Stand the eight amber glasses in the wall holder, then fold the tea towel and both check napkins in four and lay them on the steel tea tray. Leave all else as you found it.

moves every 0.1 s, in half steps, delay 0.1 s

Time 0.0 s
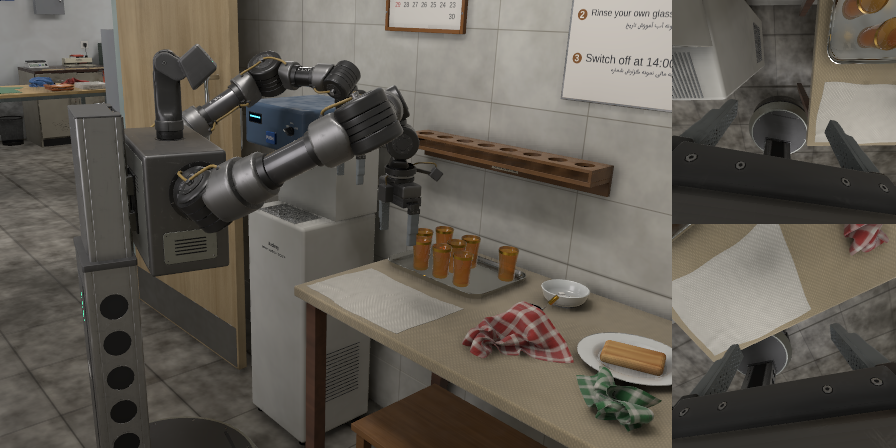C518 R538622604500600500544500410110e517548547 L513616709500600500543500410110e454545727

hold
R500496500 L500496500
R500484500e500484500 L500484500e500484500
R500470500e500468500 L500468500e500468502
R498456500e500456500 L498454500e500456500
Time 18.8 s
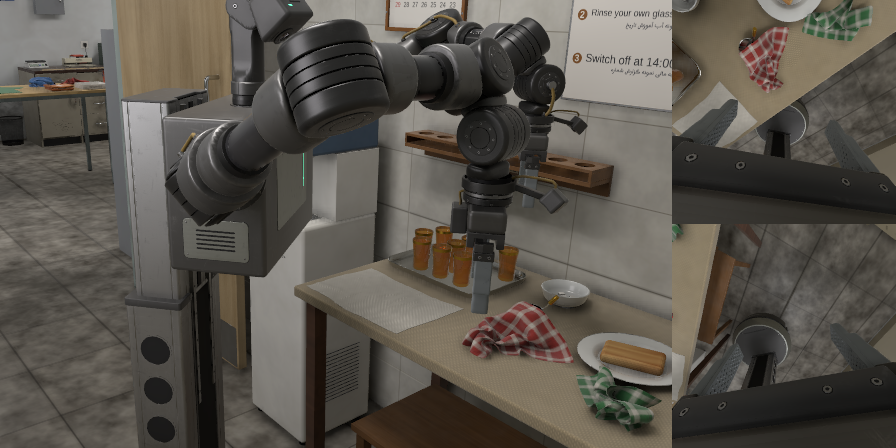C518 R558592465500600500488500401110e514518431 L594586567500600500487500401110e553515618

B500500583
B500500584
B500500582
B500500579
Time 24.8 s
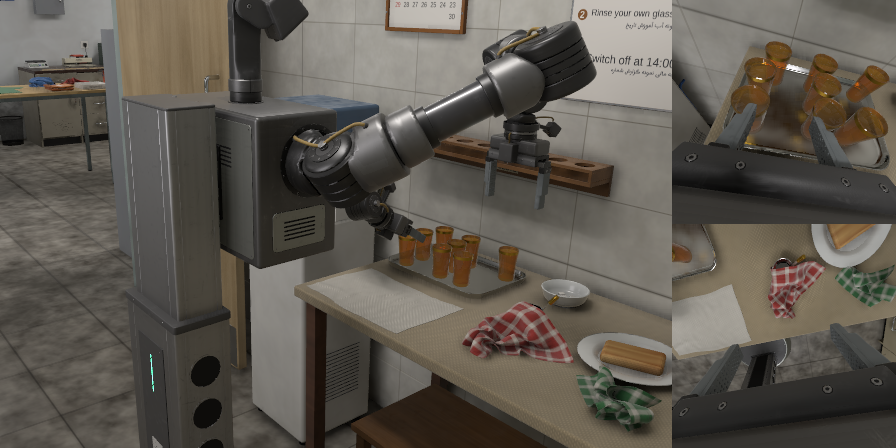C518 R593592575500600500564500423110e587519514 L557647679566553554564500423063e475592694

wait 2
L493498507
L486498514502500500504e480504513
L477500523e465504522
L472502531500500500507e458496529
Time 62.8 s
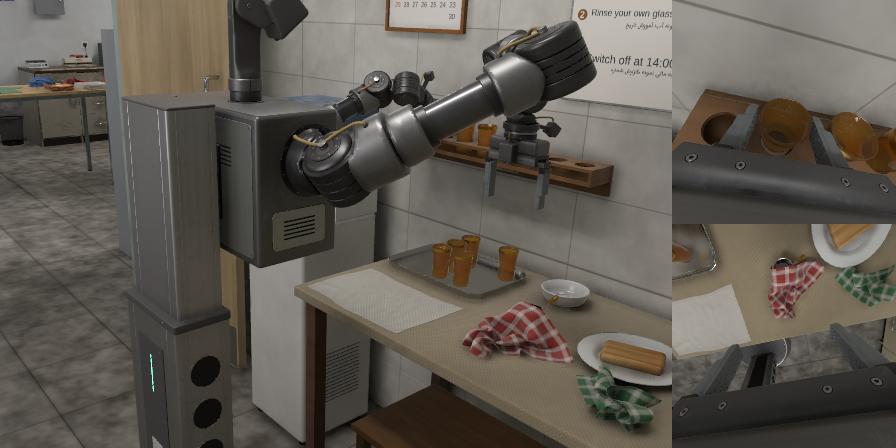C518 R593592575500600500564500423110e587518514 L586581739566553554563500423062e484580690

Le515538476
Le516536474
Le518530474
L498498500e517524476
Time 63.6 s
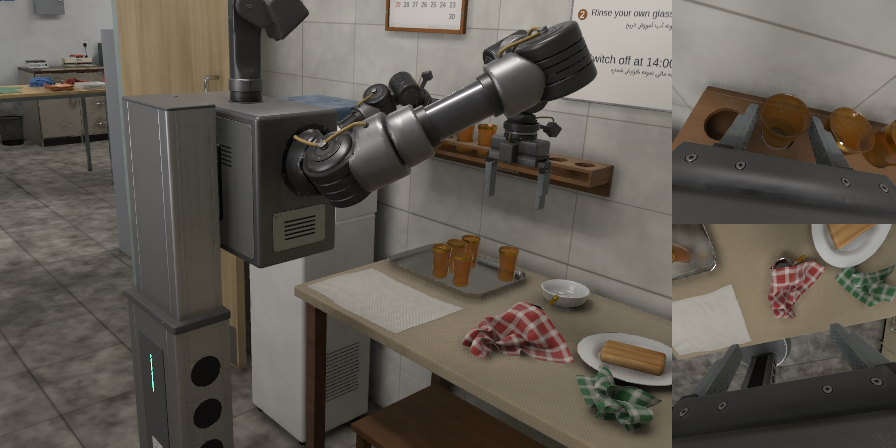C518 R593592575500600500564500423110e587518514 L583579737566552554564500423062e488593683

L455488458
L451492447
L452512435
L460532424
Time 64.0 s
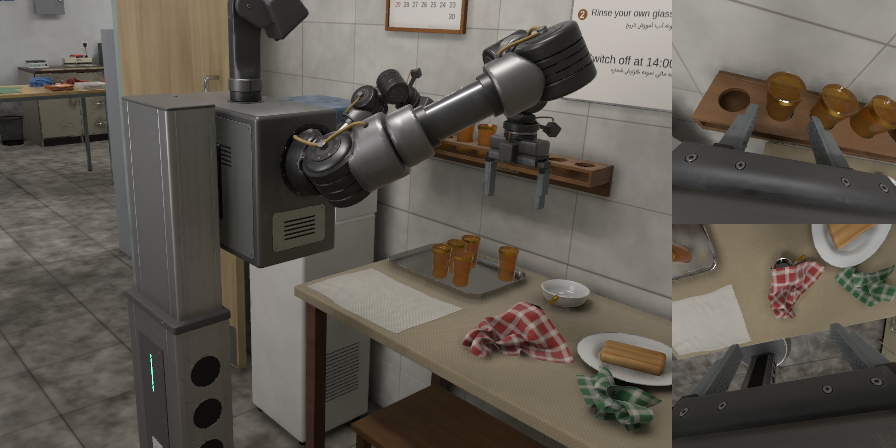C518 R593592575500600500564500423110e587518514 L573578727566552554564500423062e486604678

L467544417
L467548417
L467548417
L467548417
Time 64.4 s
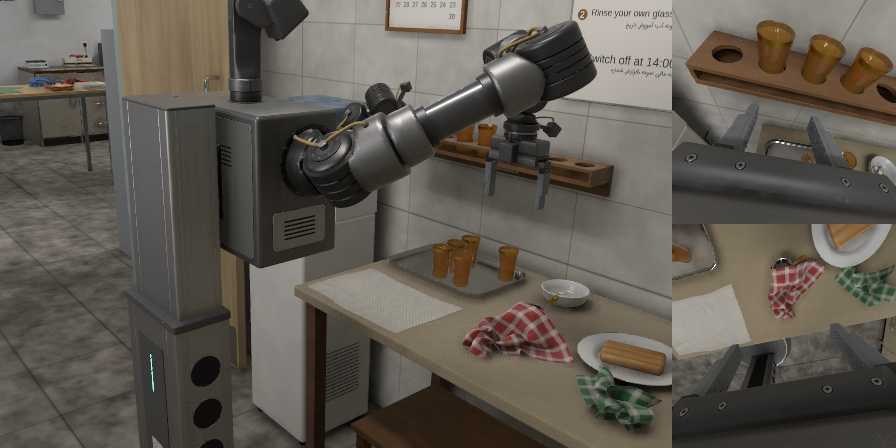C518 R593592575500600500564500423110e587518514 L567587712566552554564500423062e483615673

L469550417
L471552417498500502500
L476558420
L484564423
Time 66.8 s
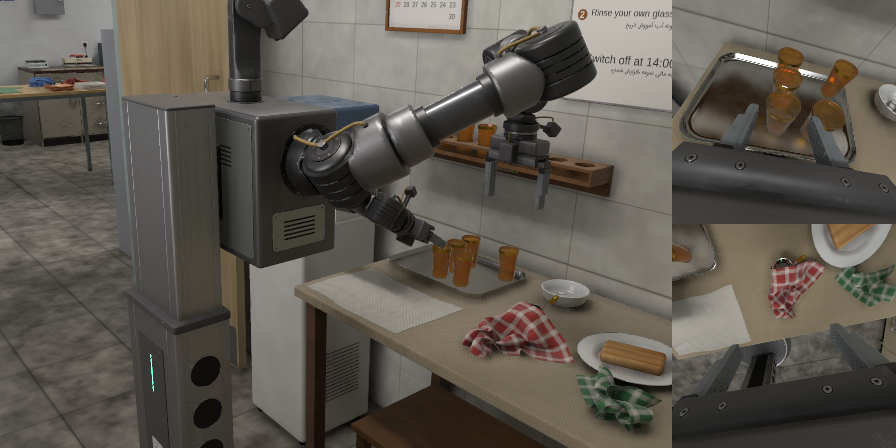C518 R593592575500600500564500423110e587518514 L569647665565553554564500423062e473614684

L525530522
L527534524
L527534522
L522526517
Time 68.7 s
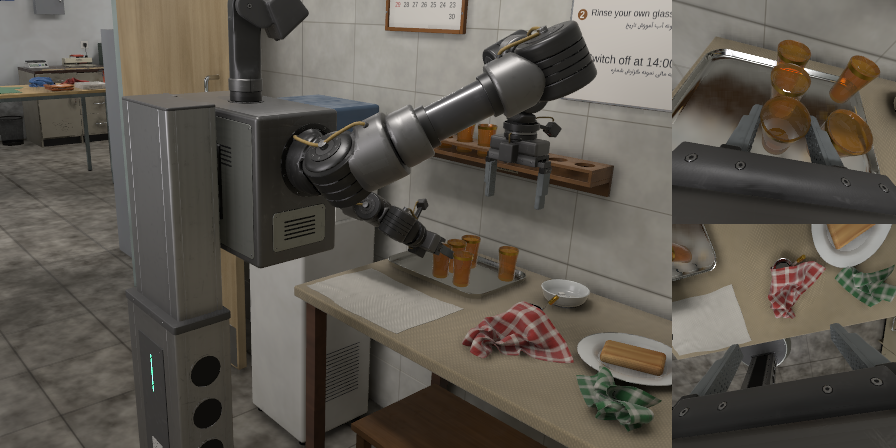C518 R593592575500600500564500423110e587518514 L577656672565553554564500423053e477611682

hold
L500490500
L500478500
L498464500
L498452500e495498505
L500436498e498502502
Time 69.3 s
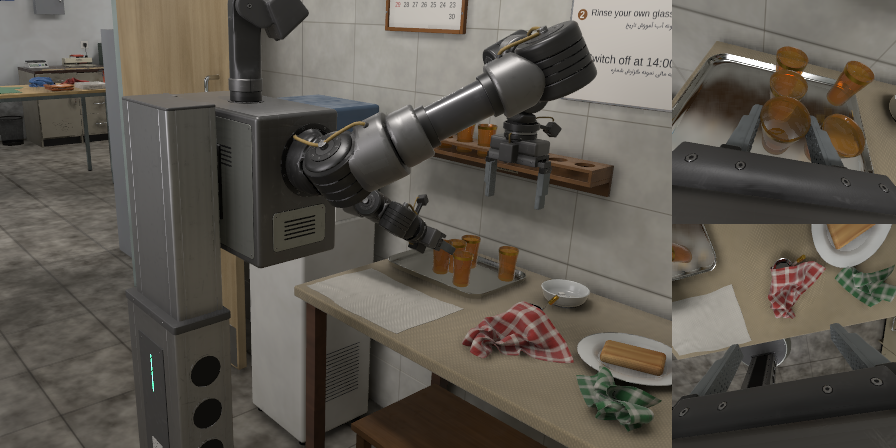C518 R593592575500600500564500423110e587518514 L577652672565553554564500423053e477611683

L500422500e497512496
L497412506e495522489
L496406516500500500500e496524483
L490408531e494526483
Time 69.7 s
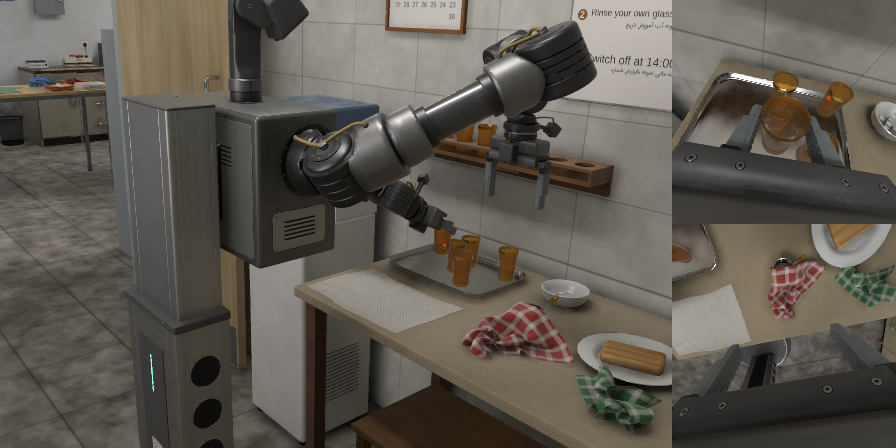C518 R593592575500600500564500423110e587518514 L577634673565553554563500423053e475615681

L484414546e494526483
L480422558e494524485
L479424566e500520482
L477426566500500498500e507514477
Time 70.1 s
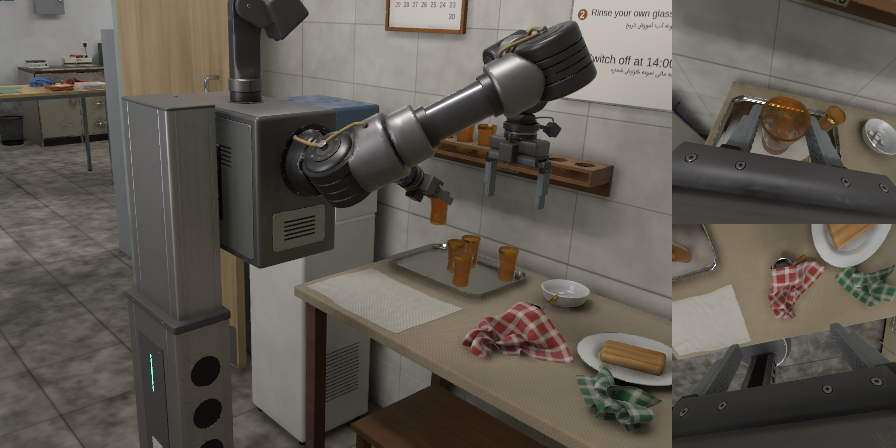C518 R593592575500600500564500423110e587518514 L574617683565553554563500422053e475620677

L477426566e515508476
L477426564e524500475
L477426566e529490476
L477426566
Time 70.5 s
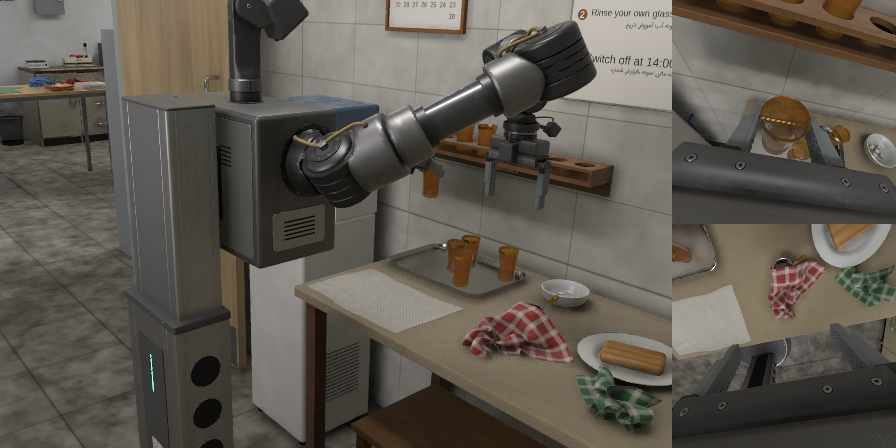C518 R593592575500600500564500423110e587518514 L569602696566553553563500422053e479621670

L477426564
L477424566
L477424566
L477424566
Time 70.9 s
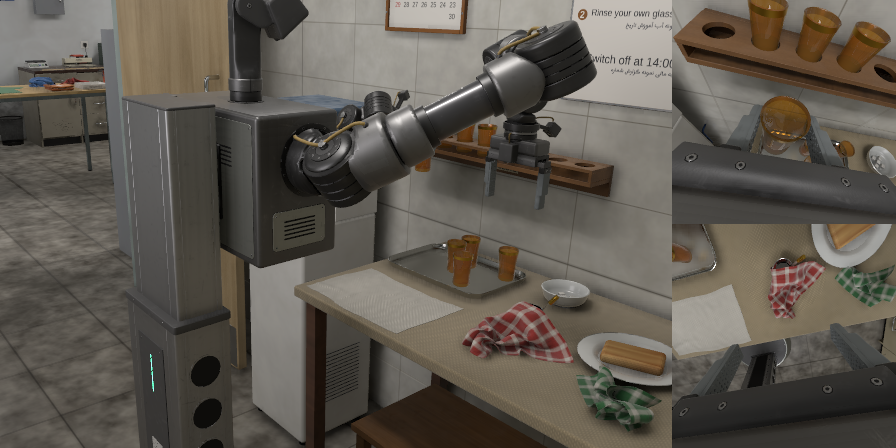C518 R593592575500600500564500423110e587518514 L565589709566553553563500422053e485616668

L479426566
L486432573
L496440578
L511458586
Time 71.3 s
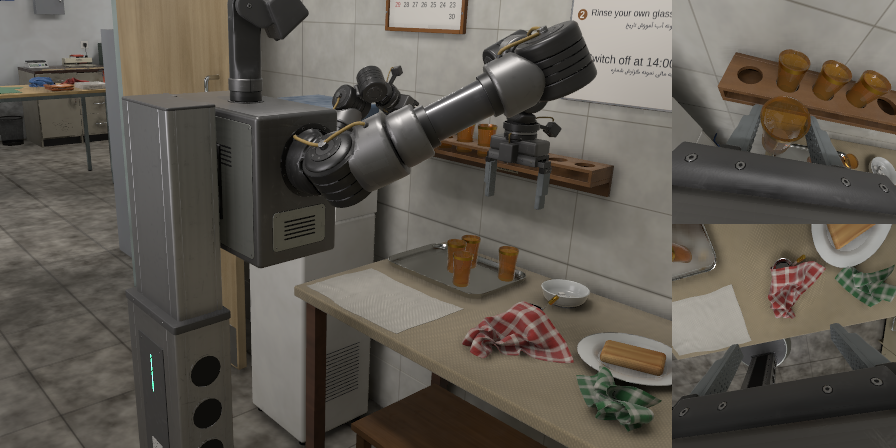C518 R593592575500600500564500423110e587518514 L562573725566553553563500422053e490601675

L527476588
L533494585
L536504575
L534508561
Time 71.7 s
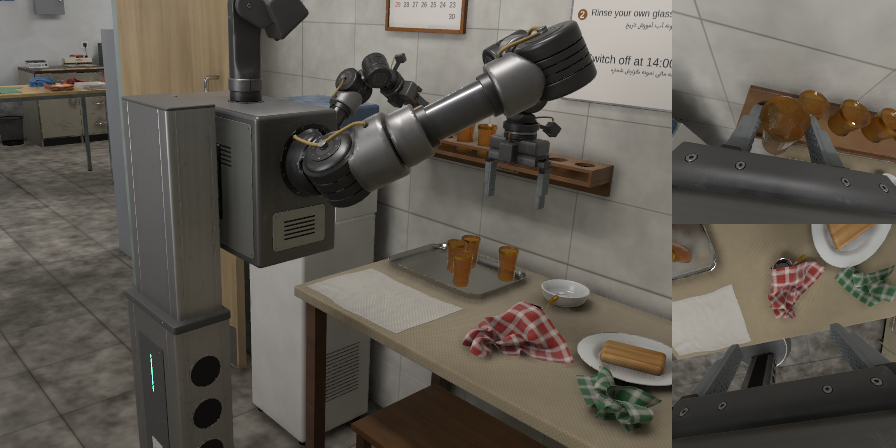C518 R593592575500600500564500423110e587518514 L567569743565553553563500423053e484589688

L528506548
L520504535
L513502526
L506500513
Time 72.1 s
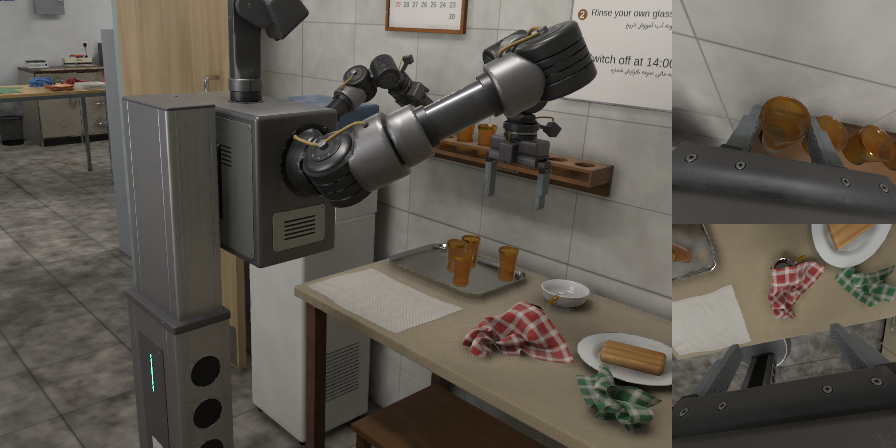C518 R593592575500600500564500423110e587518514 L573570752566553553563500423053e483582691

hold
hold
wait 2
L500502500
L500508500
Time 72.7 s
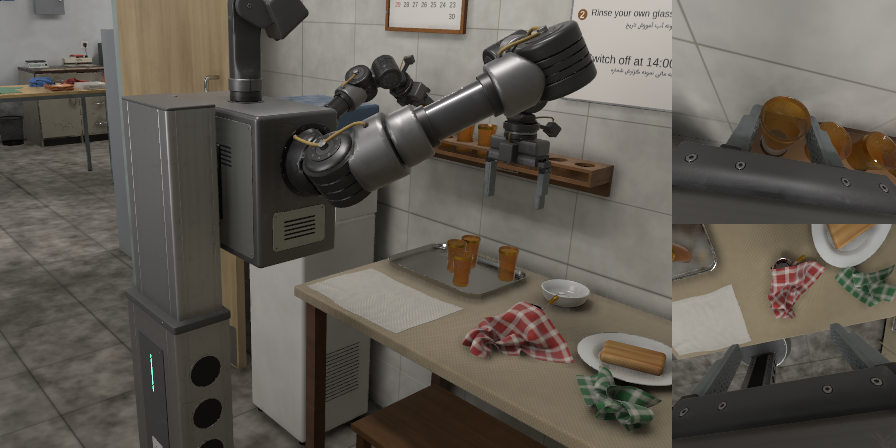C518 R593592575500600500564500423110e587518514 L573570753566553554563500423053e482582692

L500510500
L500512500
L498510500
L498512500
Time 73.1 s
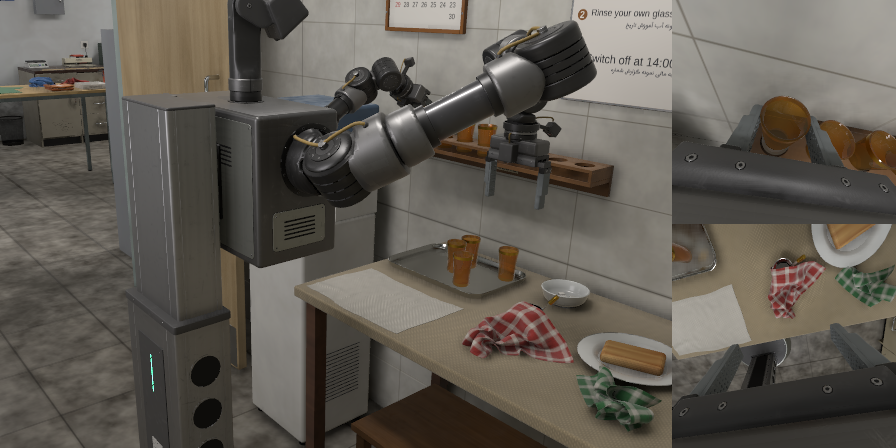C518 R593592575500600500564500423110e587518514 L573573753566553554563500423053e482584692

L498510500
L500510500
L500510500
L500512498
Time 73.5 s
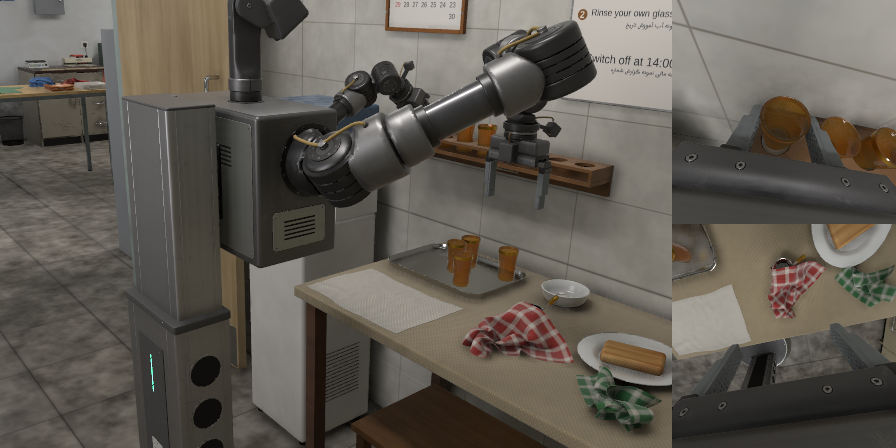C518 R593592575500600500564500423110e587518514 L573575753566553554563500423053e481586692

L498512498
L498510500
L500508500
L500508500
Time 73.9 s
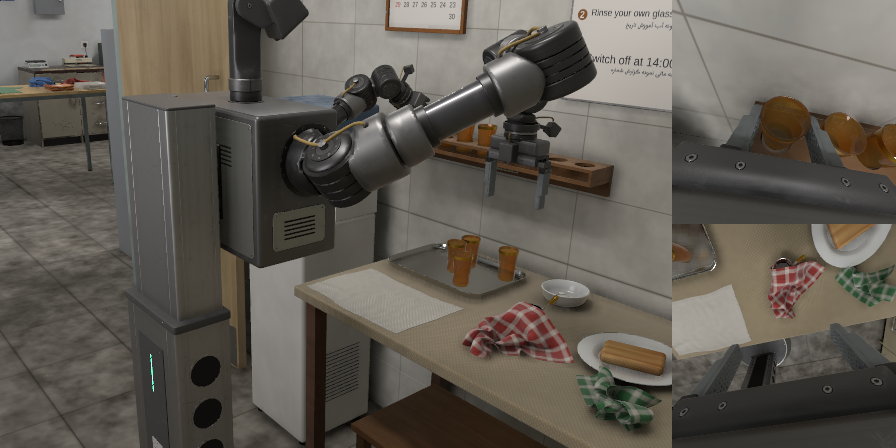C518 R593592575500600500564500423110e587518514 L573578753566553554563500423053e481587691

L500506500
L500506500
L500506500
L498506500
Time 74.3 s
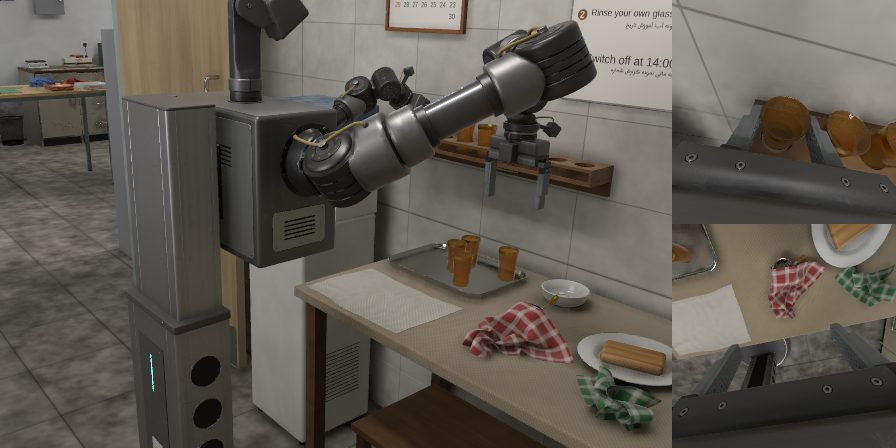C518 R593592575500600500564500423110e587518514 L573579753566553554563500423053e481588691

L498504500
L498504500
L500506500
L500500500
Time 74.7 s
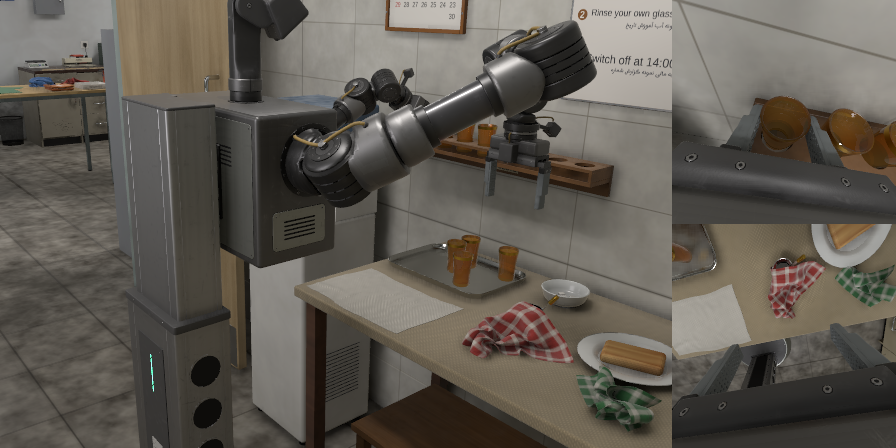C518 R593592575500600500564500423110e587518514 L573580753566553554563500423053e480589691

hold
hold
hold
hold
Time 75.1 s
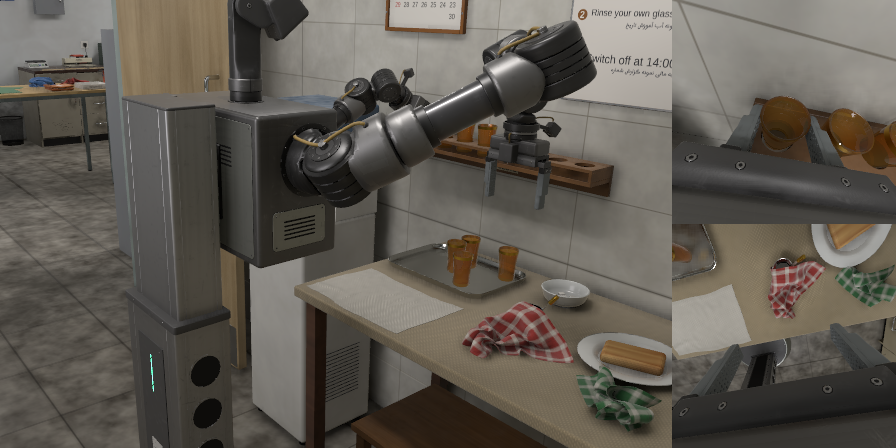C518 R593592575500600500564500423110e587518514 L573580753566553554563500423053e480589691

hold
L500500500500500500509
hold
hold
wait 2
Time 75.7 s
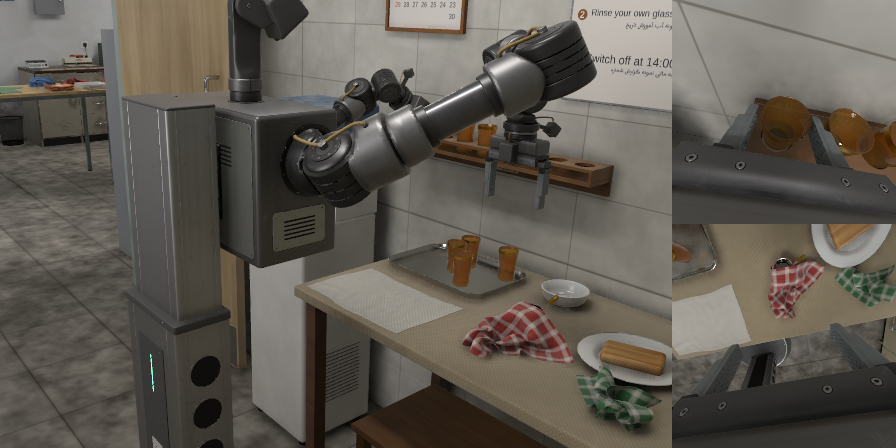C518 R593592575500600500564500423110e587518514 L573580753566553554563500423062e480589691

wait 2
L493496493
L484494486
L475490478
L467486473
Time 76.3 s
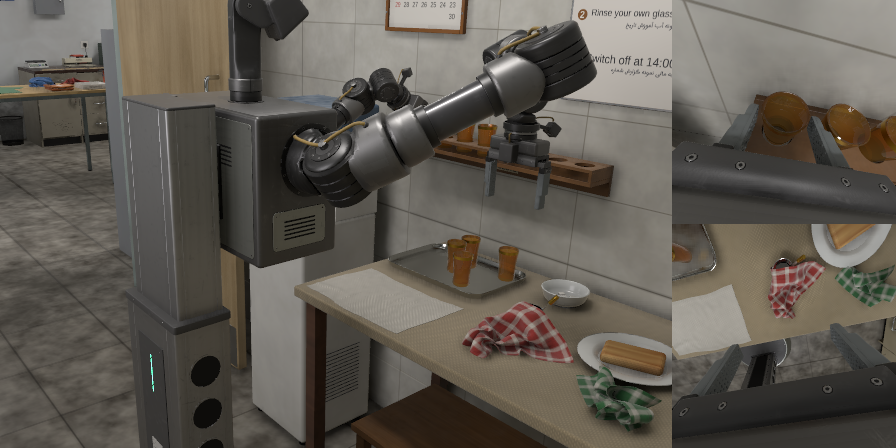C518 R593592575500600500564500423110e587518514 L570579751566553554563500423062e480592691

L464486469
L464486469
L471490476
L480492483
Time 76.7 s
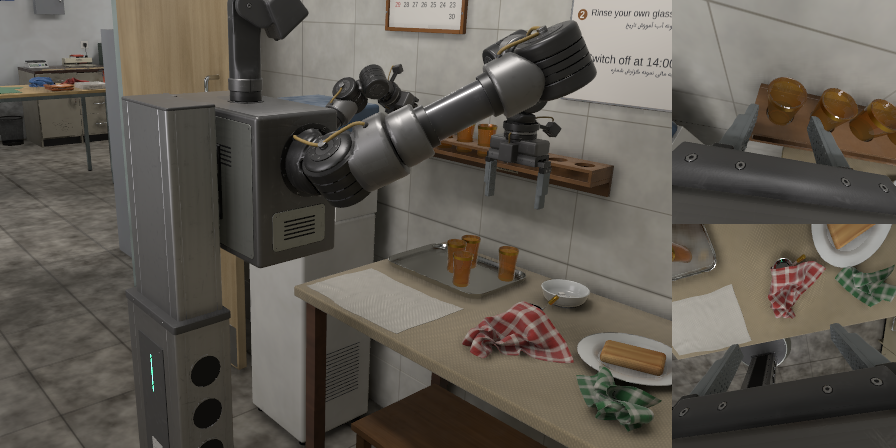C518 R593592575500600500564500423110e587518514 L563576745566552554563500423062e481597687

L489496490
hold
L500500500
hold
hold
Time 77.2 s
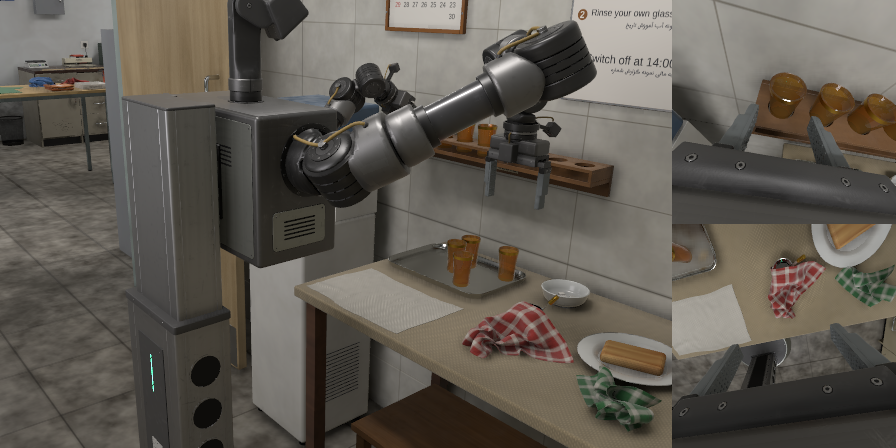C518 R593592575500600500564500423110e587518514 L562575744566553554563500423062e482598686

R499502504502498498500
R499506510504494499500e496494499
R498512516506490497500e496492499
R495514522509486493496e498496500
R494520527511480491500e498496500
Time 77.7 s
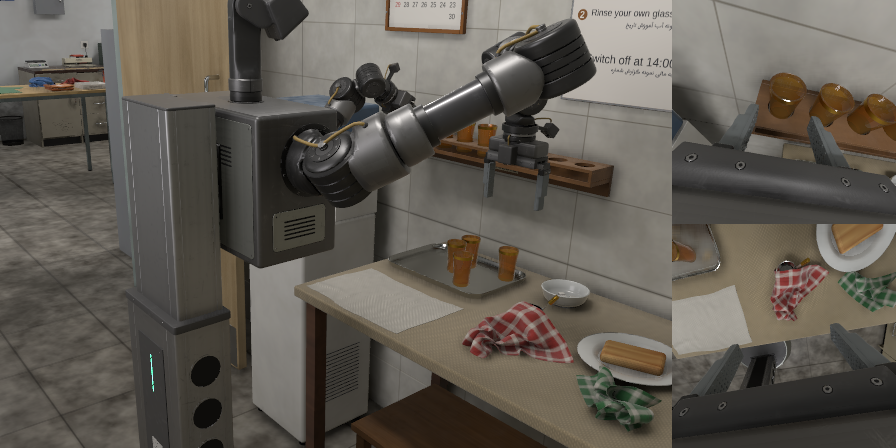C518 R593594577502600503568501427110e587517514 L562575744566553554563500423062e482598686

R494524533513476492495e498496502
R495528540515474490500e504506501
R492530543518474488497e510518499
R492532545522474489500e512526498
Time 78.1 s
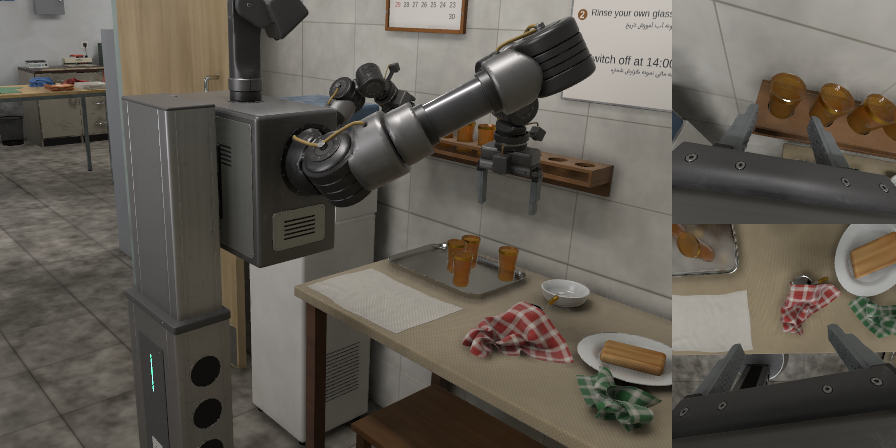C518 R592599585508599514580502440101e587519515 L562575744566553554563500423062e482598686

R491534549524474489497
R491534551524476489500
R489534553524478489497
R489536555528478488500
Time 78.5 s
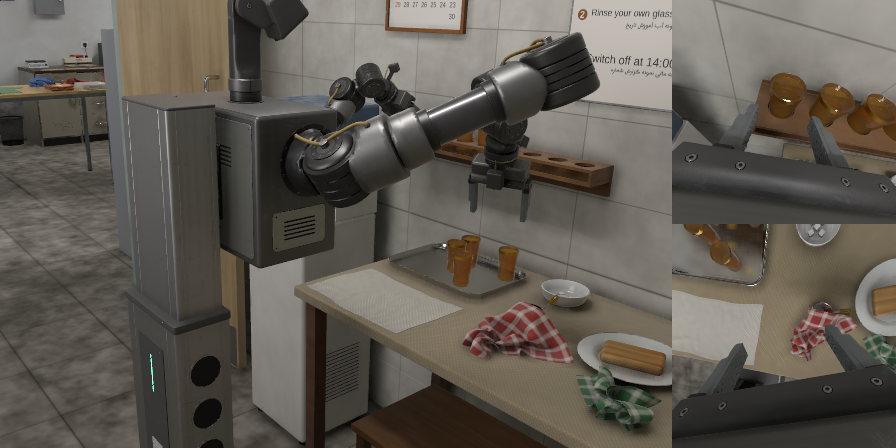C518 R590607595512595530590503456095e591525516 L562575744566553554563500423062e482598686

R488538557528480488497
R488540559530484488500
R488540561532488488496
R487542565534490488500e519562513
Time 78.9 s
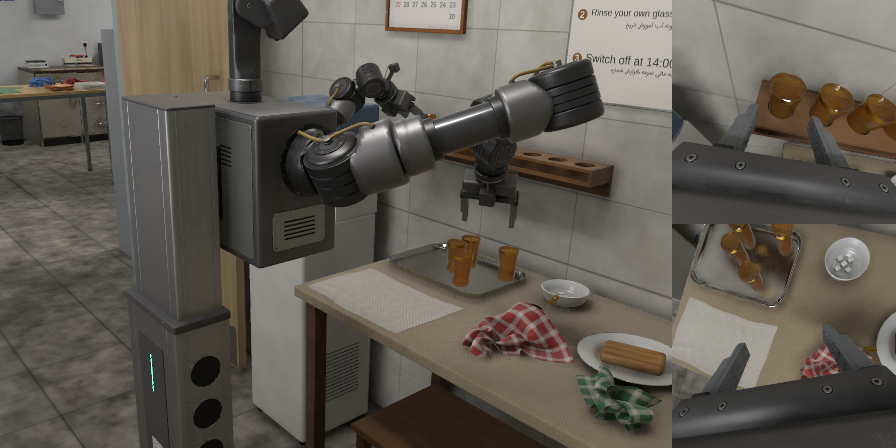C518 R588615607515585550595502468088e595537517 L562575744566553554563500423062e482598686

R489544569534494486496e519572521
R488548573534500486500e518582531
R488550573532506488496
R488554575530514488500
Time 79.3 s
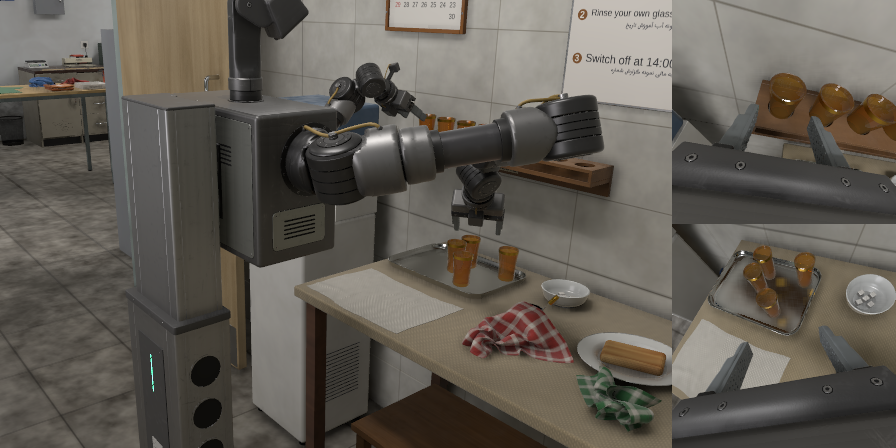C518 R586623620519572567596500472084e598548521 L562575744566553554563500423062e482598686

R488554577530520488496
R488554573523526491500
R489554567517530494497e484576591
R490550559511530495500e475558596
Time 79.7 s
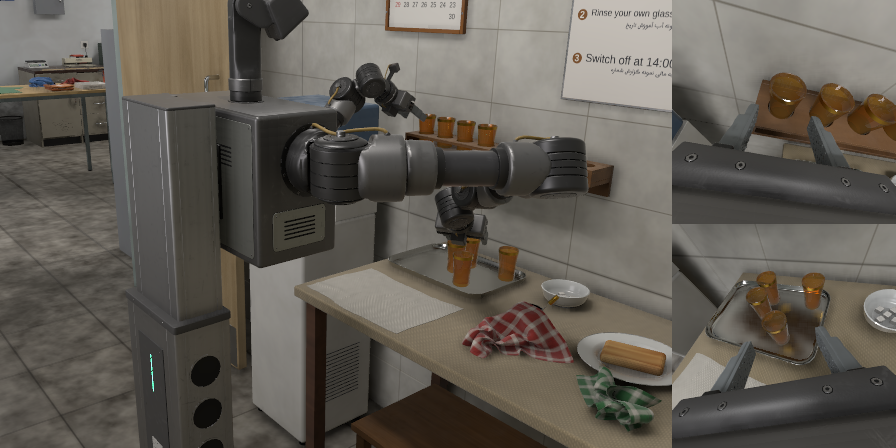C518 R584635637536555575590500457073e597571540 L562575744566553554563500423062e482598686

R491542551504528499500e471554585
R492534541500526500500e472554571
R494528531500522500497
R497520522500516500500
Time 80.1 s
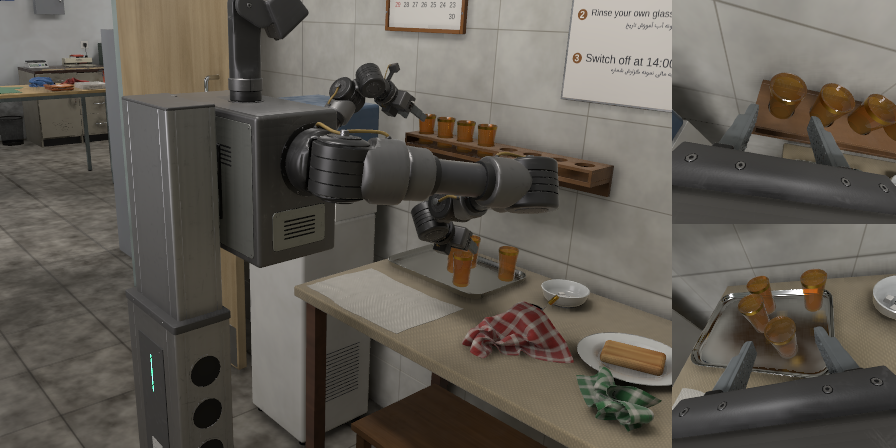C518 R582644647551553568580500440070e592582555 L562576744566553554563500423062e482598686

R498514514500510500500
R499508506500506500500
hold
hold
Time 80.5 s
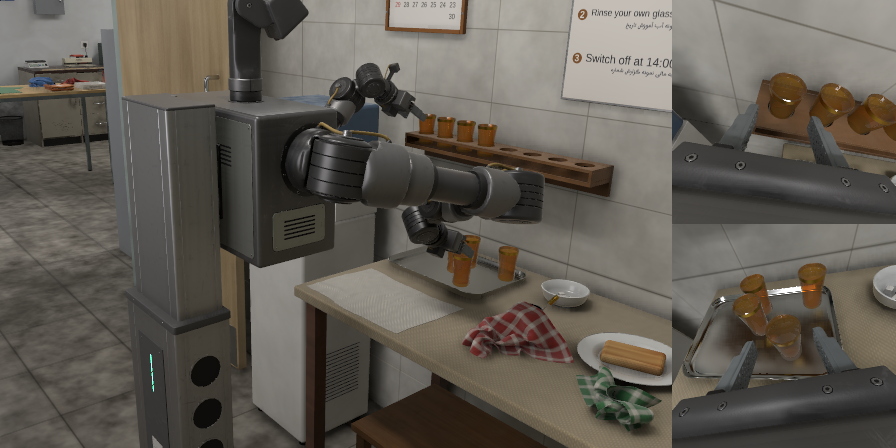C518 R582646650555553565576500435070e590586557 L562575744566553554563500423062e482598686

hold
R503506506
R508514513
R515522520498500500500
